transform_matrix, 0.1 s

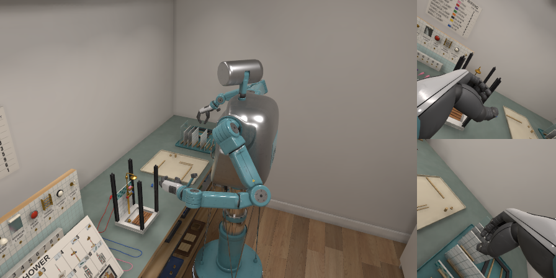R 404 -500 223, 7 1 -100, 98 17 7, 16, tips 15 31 125, 21 62 125, 4 62 125. L 268 315 281, 36 -89 -26, -93 -38 0, 31, tips 15 -23 125, 21 -70 125, 4 -70 125. Base. Camera -253 1414 1125, 27 -85 -46, -94 -33 6
right matrix: -0.170 0.983 0.074 0.404 0.985 0.170 0.011 -0.500 -0.002 0.074 -0.997 0.223; gripper: 0.016; thumb: 0.015 0.031 0.125; index: 0.021 0.062 0.125; middle: 0.004 0.062 0.125
left matrix: 0.099 -0.926 0.364 0.268 -0.239 -0.377 -0.895 0.315 0.966 0.002 -0.259 0.281; gripper: 0.031; thumb: 0.015 -0.023 0.125; index: 0.021 -0.070 0.125; middle: 0.004 -0.070 0.125
base: 0.000 0.000 0.000

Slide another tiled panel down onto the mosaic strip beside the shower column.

right matrix: -0.050 0.996 0.074 0.403 0.999 0.050 0.002 -0.513 -0.002 0.074 -0.997 0.209; thumb: 0.015 0.032 0.125; index: 0.021 0.063 0.125
left matrix: 0.099 -0.926 0.363 0.268 -0.239 -0.377 -0.895 0.315 0.966 0.001 -0.259 0.281; thumb: 0.016 -0.023 0.125; middle: 0.004 -0.069 0.125
